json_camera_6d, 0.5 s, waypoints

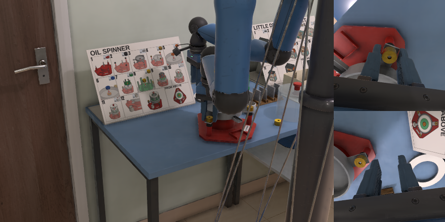R 122 -122 1746, 1 91 41, -41 -37 83, 31. L 153 22 1542, 0 91 41, -95 -13 30, 30. Base. Camera 749, -1 -91 -42
{"right": {"position": [0.122, -0.122, 1.746], "rotation": [-0.912, 0.175, -0.372, -0.411, -0.375, 0.831], "gripper": 0.031}, "left": {"position": [0.153, 0.022, 1.542], "rotation": [-0.326, 0.385, -0.863, -0.945, -0.128, 0.300], "gripper": 0.030}, "base": [0.000, 0.000, 0.000]}

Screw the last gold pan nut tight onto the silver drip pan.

{"right": {"position": [0.122, -0.122, 1.746], "rotation": [-0.912, 0.175, -0.372, -0.411, -0.375, 0.831], "gripper": 0.031}, "left": {"position": [0.154, 0.022, 1.542], "rotation": [0.722, 0.274, -0.635, -0.692, 0.305, -0.655], "gripper": 0.030}, "base": [0.000, 0.000, 0.000]}
